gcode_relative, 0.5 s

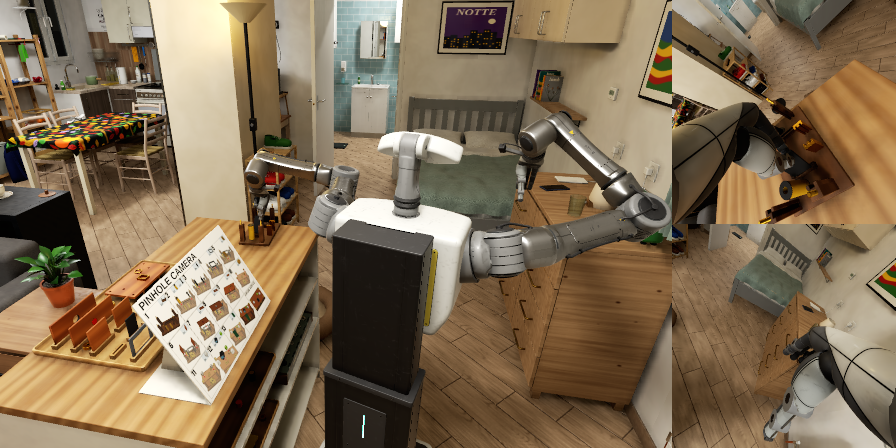R 546 -238 327, 0 0 -100, 100 0 0, 104, tips 9 -10 133, 25 112 135, 7 113 135, -11 113 131. L 402 709 101, -20 9 -98, -92 -36 15, 0, tips 17 -44 134, 18 -57 135, 7 -48 68, -11 -47 60. Base. Camera -877 -262 808, 81 40 -42, 44 -90 0

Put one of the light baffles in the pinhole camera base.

T2 G91 G1 X4.7 Y1.2 Z-3.9
